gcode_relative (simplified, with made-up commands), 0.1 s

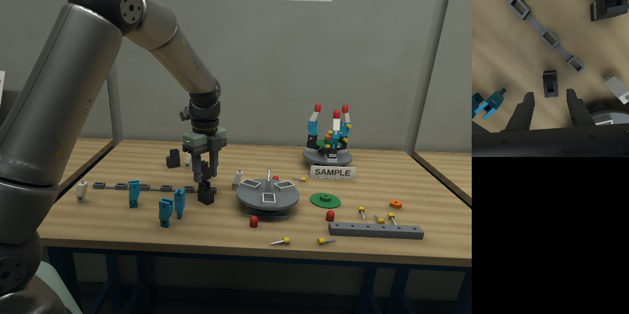R 527 170 81, 0 0 -100, 100 8 0, 44. Base. Camera 19 -498 465, 63 68 -37, 74 -67 3

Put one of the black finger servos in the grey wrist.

G91 G1 X0.0 Y0.1 Z-3.1
